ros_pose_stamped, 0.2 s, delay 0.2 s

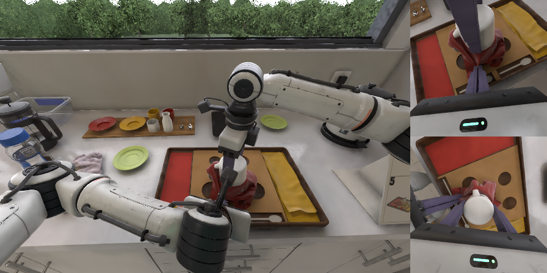R 452 -100 96, -1 -1 -100, 86 -51 0, 77. L 385 -63 32, 58 -22 -78, -35 -94 0, 2. Base. Head -3 39. Camera 155 -5 467, 78 -4 -63, -5 -100 0
right_pose: {position: {x: 0.4517, y: -0.0997, z: 0.0963}, orientation: {x: 0.868, y: 0.497, z: -0.005, w: 0.002}}
right_gripper: {position: 0.0772}
left_pose: {position: {x: 0.3848, y: -0.0634, z: 0.0319}, orientation: {x: 0.929, y: -0.168, z: 0.325, w: 0.058}}
left_gripper: {position: 0.0019}
base: {forward: 0.0000, left: 0.0000, turn_left: 0.000}
head: {pan: -0.053, tilt: 0.680}

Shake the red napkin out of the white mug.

right_pose: {position: {x: 0.4520, y: -0.0978, z: 0.1086}, orientation: {x: 0.869, y: 0.495, z: -0.003, w: -0.001}}
right_gripper: {position: 0.0671}
left_pose: {position: {x: 0.3838, y: -0.0623, z: 0.0257}, orientation: {x: 0.931, y: -0.169, z: 0.318, w: 0.055}}
left_gripper: {position: 0.0000}
base: {forward: 0.0001, left: -0.0002, turn_left: 0.000}
